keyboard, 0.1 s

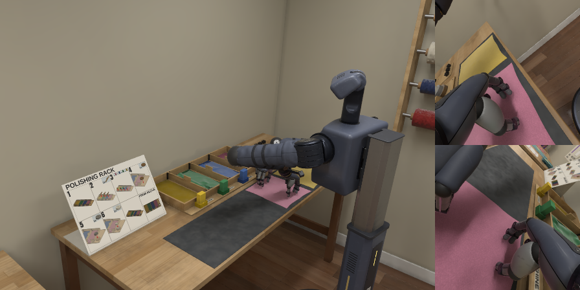R 297 987 1903, 0 100 0, -67 0 -74, 46, tips 15 16 124, 24 77 125, 7 77 125, -10 40 66, -21 39 60. L 427 985 1791, 0 100 0, -67 0 -74, 46, tips 15 -16 124, 24 -77 126, 7 -77 125, -10 -40 66, -21 -40 60. Base. Camera 1009, 1 38 93, 100 -4 0

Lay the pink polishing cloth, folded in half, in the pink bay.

R> f1 L> f2 x1
